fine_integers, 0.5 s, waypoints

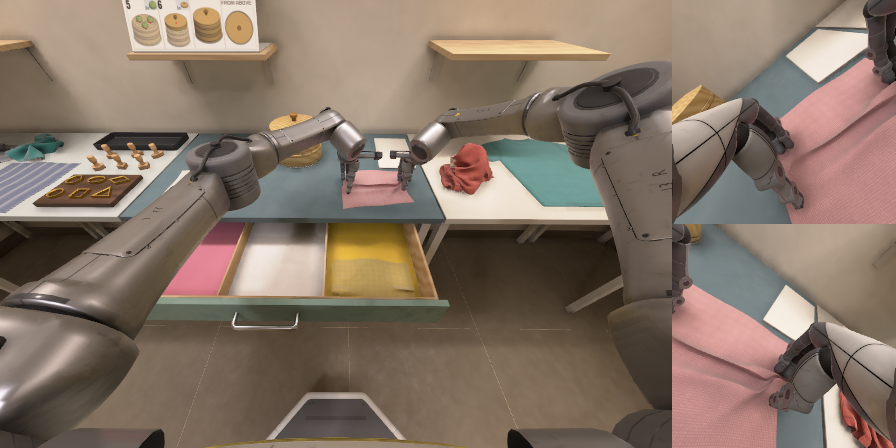R 822 -244 821, 3 0 -100, 99 -11 3, 30, tips 13 16 134, 25 62 136, 7 62 135, -11 62 131. L 826 -54 821, 2 0 -100, -100 3 -2, 55, tips 9 10 133, 25 -61 135, 6 -61 135, -11 -62 131. Base. Head 0 46. Camera 138 -2 1304, 69 0 -72, 0 -100 0
82166,-24431,82136,23288,20795,309,2952,1285,1591,13442,2462,6153,13576,656,6173,13525,-1113,6189,13124,82561,-5448,82128,-21792,22356,-224,5529,876,1014,13279,2509,-6126,13535,641,-6143,13538,-1103,-6197,13119,0,0,0,-1,8004

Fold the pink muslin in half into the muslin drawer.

83010,-23986,81515,25396,18158,226,2946,1309,1567,13444,2460,6134,13570,655,6092,13514,-1114,6183,13126,82728,-5432,81364,-21784,22348,-242,5559,923,1061,13345,2511,-6146,13541,643,-6179,13545,-1105,-6190,13121,-3,-13,1,-1,8000
